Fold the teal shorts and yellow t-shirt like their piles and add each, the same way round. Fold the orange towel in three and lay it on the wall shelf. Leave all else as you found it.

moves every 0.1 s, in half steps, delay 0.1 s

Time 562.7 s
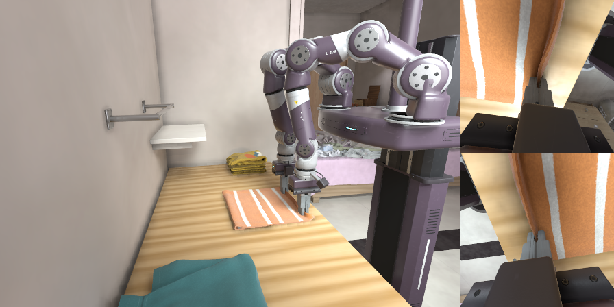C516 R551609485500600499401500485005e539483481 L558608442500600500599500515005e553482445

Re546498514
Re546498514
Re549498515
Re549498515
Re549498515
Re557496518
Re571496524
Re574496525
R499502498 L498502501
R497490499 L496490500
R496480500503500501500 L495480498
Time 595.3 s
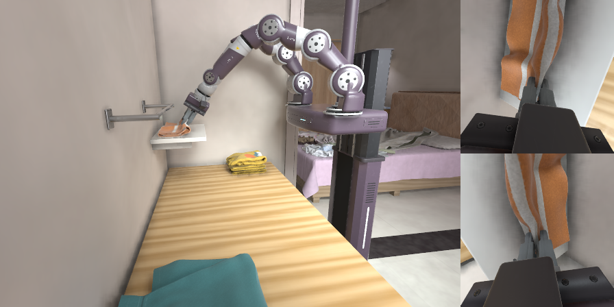C516 R443541549442581493419442488011e527448559 L449541513444581515583555513009e536455489

R512518501502500495500 L512518501499500494500
R510518502500500496500 L509518500499500494500
R510516502500500496500 L510516502500500496500
R507512501 L507510501
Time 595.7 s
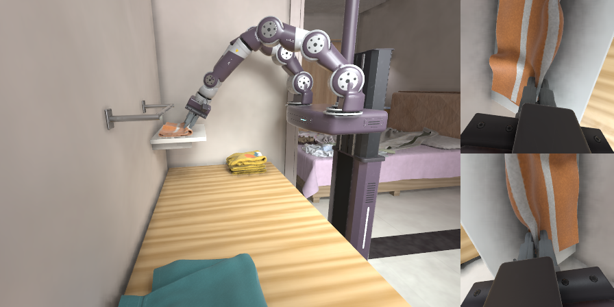C516 R444544549445583493418445487011e526449559 L450544513447583515585552512009e536457490

L504504500501500497500
hold
hold
R502500499501500497500 L504502498496498497500
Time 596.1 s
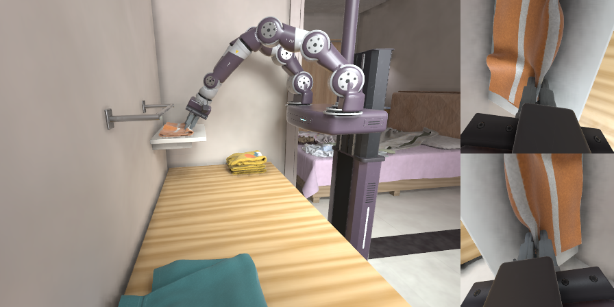C516 R445545549445583494418445487011e526449559 L450545513447584515585551513009e535457490

L504502498492496497500
R503502501499500498500 L502502499492494497500
R503502501499500498500 L502502499492494497500
R503502501500500496500 L504502498490494498500
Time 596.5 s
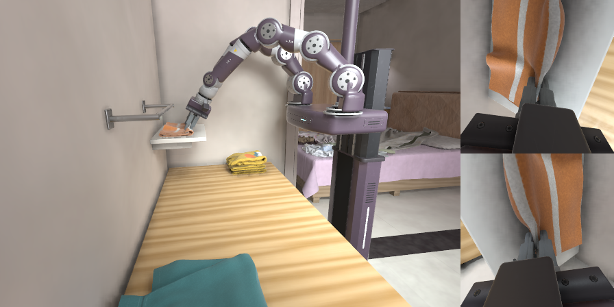C516 R445545549446584493417446487011e526450559 L451545513448585508585551513009e536457492

L504500498490494498500
L504500498492496497500
R504500498499500498500 L504502498492496497500
L504502498492494497500
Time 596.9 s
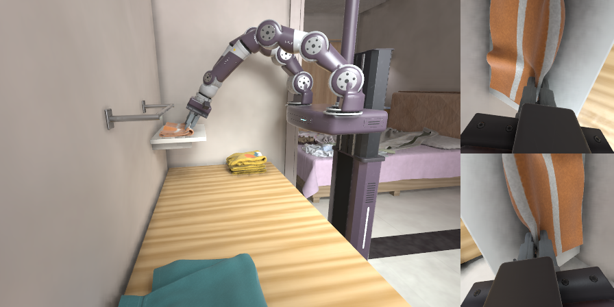C516 R445545549448585493416447487011e526450559 L451545513449586501585550512009e536458494

R503502501501500497500 L504502498492494497500
R503502501500500496500 L504502498492494497500
L503502496492494497500
L503500496490496498500
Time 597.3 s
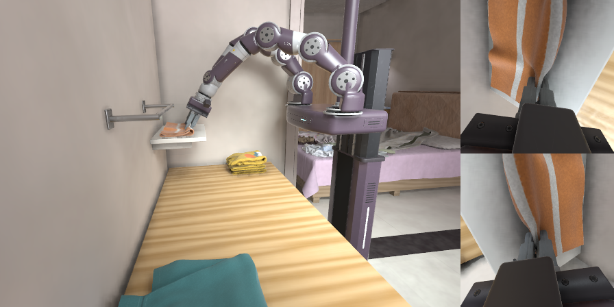C516 R445545549449586493415449488011e525450559 L451545512451587493586550513009e535460496

R503502501501500497500 L504500498490496498500
L504500498492494497500
R502502499500500496500 L504502498493494499500
L504502498
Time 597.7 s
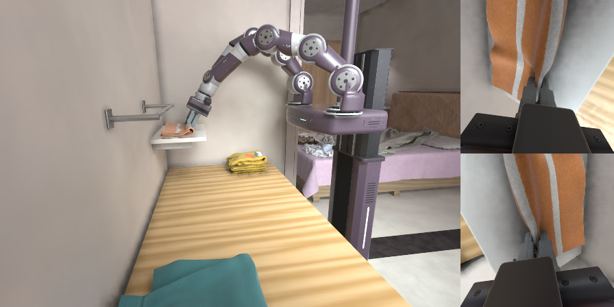C516 R445545549451587493414451487011e525450559 L451545512451586486585550513009e535461498

L504502498497498499500
hold
hold
R503502501500500500500
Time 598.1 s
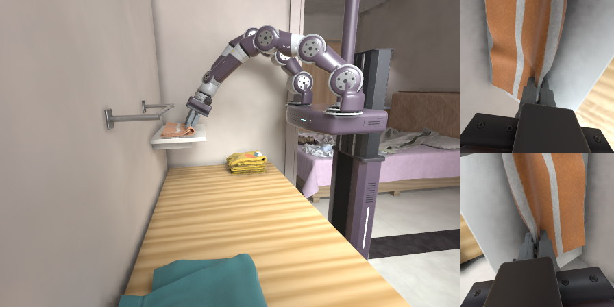C516 R445545549451587493414451487011e525450559 L451545512452586485585550513009e535461498

hold
R503498501501498502525 L502498499500500500527
R503496501 L502494499500502500500
R504494500 L504492498
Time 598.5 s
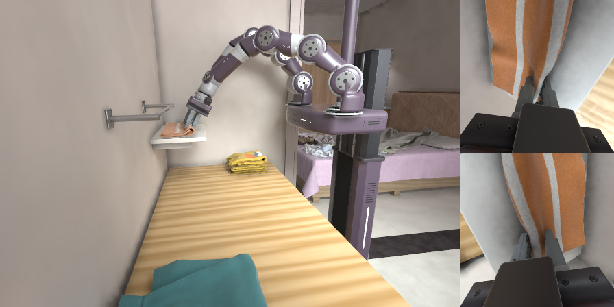C516 R445544550451587493414450487036e525450559 L451544512451586485586550512036e535461498

R507492501498500501500 L506492499
R510488502 L510490502502500499500
R513482502 L513484502
R516482501 L514480502503502501500
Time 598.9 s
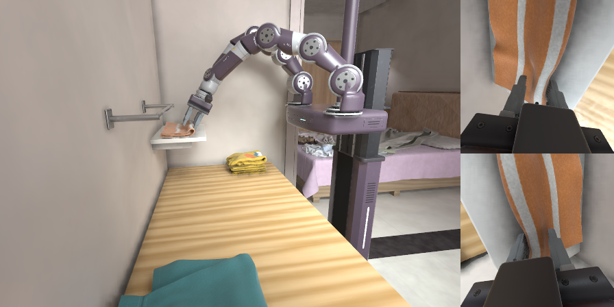C516 R447542550450586492415450487036e528447560 L453541512452586486586550513036e537458498

R516480501 L516480501503502501500
R516480501 L516480501503502501500
R514480502 L516482501
R514482502 L516482501504500500500
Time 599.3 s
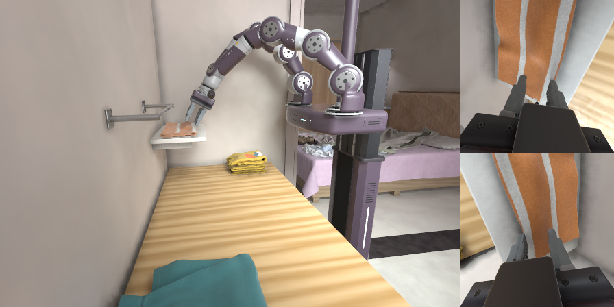C516 R450537550450586492415449487036e531444560 L456536513451586489585550513036e540454497

R516480501 L515480499504502500500
R516480501 L517480493504502500500
R516478501502500499500 L517480493504502500500
R516480501 L516480496
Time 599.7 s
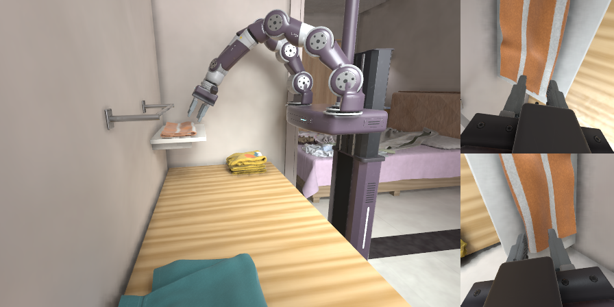C516 R453533551450586492415450487036e535440561 L459532512450586492586550513036e544449494

R516480501 L516480496503502501500
R516480501 L516480496504502500500
R516480501 L518480495504502500500
R516478501 L516480496504502500500
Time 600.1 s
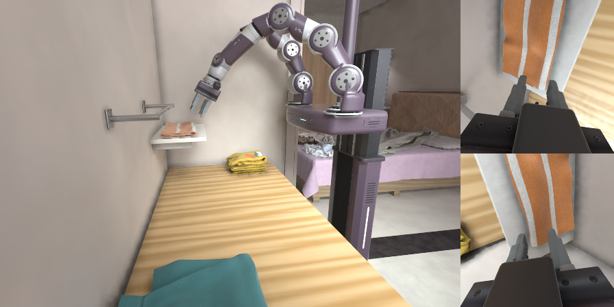C516 R456528551450587493415450487036e540437561 L462527511450586495586550513036e548444492

R518480500 L516480496503502501500
R516480501 L515480494503502501500
R516480501501500502500 L515482494504504500500
R516480501 L515482494504502500500
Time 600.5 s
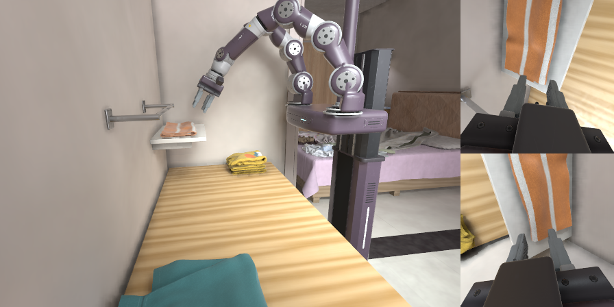C516 R460522551450586493415449487036e544433561 L466522510449586499586550513036e551440490

R515480499502500499500 L516480496504502500500
R516480501 L518480495504502500500
R516482501 L516480496504502500500
R513486500 L514488497503502501500
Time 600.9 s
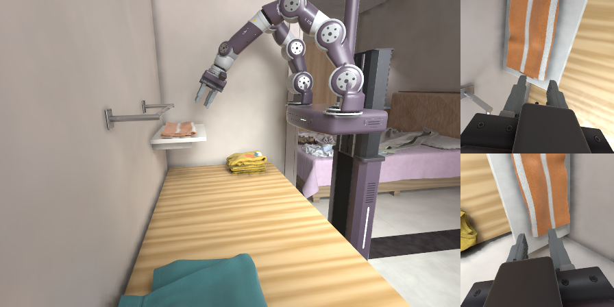C516 R462518551450586494415450486036e549431562 L469518509449586503586550513036e556437488

R506494499
L502502499
hold
hold
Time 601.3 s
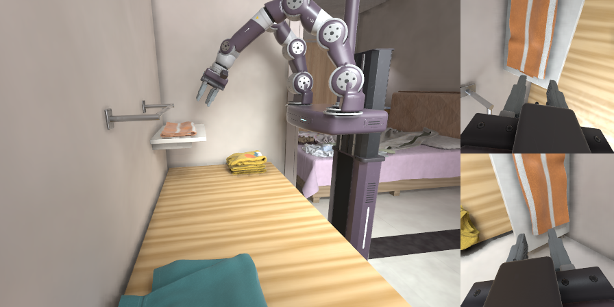C516 R463517551450587494415450486036e550430562 L469517509449586503585550513036e557436487

R519506501500502500534 L521506496501500497534
R535512502501502497500 L537512492502500495500
R541514501500500496500 L543514491504502495500
R540516499500500496500 L540514490504502495500
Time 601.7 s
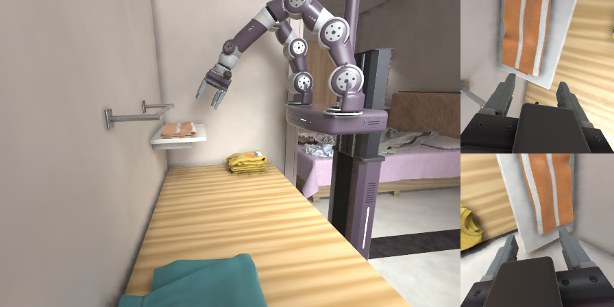C516 R470519552452587494413452487070e553429562 L476519508451587505587548513070e560434486

R538516500500500496500 L540516490503500494500
R537514501500500496500 L538516491502500495500
R539516502500500496500 L540514490502502495500
R539516502500500496500 L541516492503502494500
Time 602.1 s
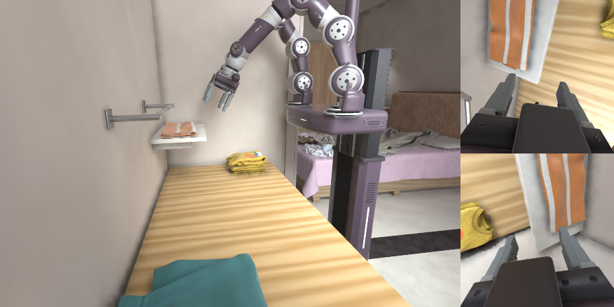C516 R477522552454589494412454487070e557428562 L483522506454589507589545513070e564432484

R538514500500500496500 L541516492503500494500
R538516500502500495500 L540516490503500494500
R538516500502500495500 L538514491503502494500
R538514500500500496500 L539514493503502494500
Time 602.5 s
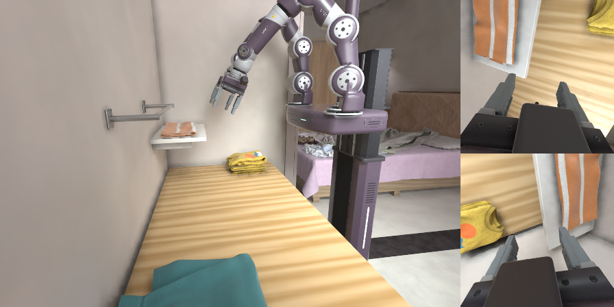C516 R485525552457590495411457487070e560427562 L492525504458590510590540514070e568430482

R538514500500500496500 L541516492502502495500
R537514501500500496500 L538514491502500495500
R523510501 L524510494
hold
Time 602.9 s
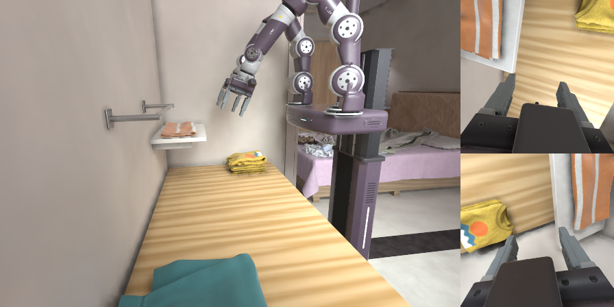C516 R492527552459591494410459487070e564426563 L499527503461591511592537514070e571429481

R500504500
hold
hold
hold
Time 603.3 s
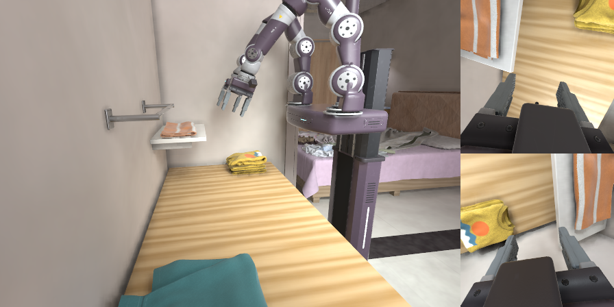C516 R492527552459591494410459487070e564426563 L499527503461592511592537514070e571429481

hold
hold
hold
hold
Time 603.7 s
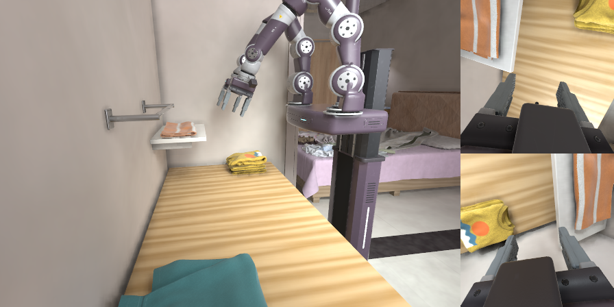C516 R492527552459591494410459487070e564426563 L499527503461592511592537514070e571429481

hold
hold
hold
hold
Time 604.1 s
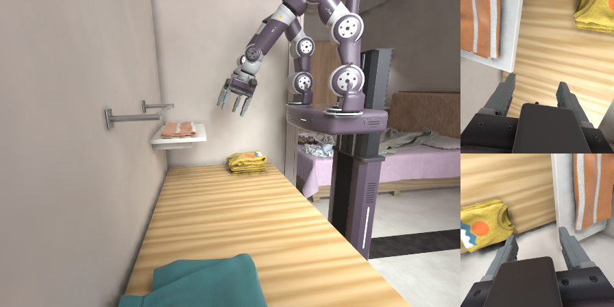C516 R492527552459591494410459487070e564426563 L499527503461592511592537514070e571429481

done
